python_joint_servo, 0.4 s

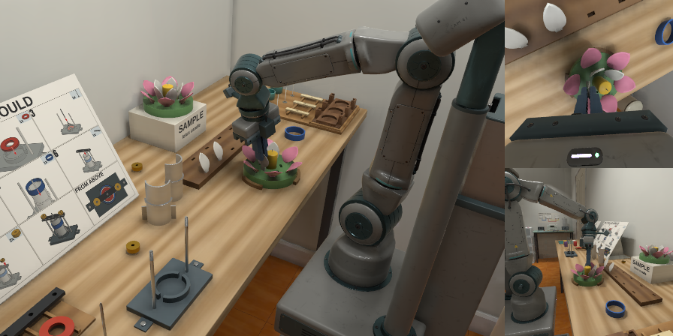R joints 7 -11 18 123 -12 74 28, 345 12 74, -7 -27 -96, -23 -93 27, 4. Torso joints 260. Camera -120 901 649, 41 -75 -52, -86 -51 6
arm.servo_j([0.124, -0.184, 0.310, 2.148, -0.204, 1.290, 0.491])
arm.gripper.move(0.004)
torso.move(0.260)

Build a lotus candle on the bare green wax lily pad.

arm.servo_j([0.123, -0.179, 0.312, 2.162, -0.207, 1.271, 0.498])
arm.gripper.move(0.005)
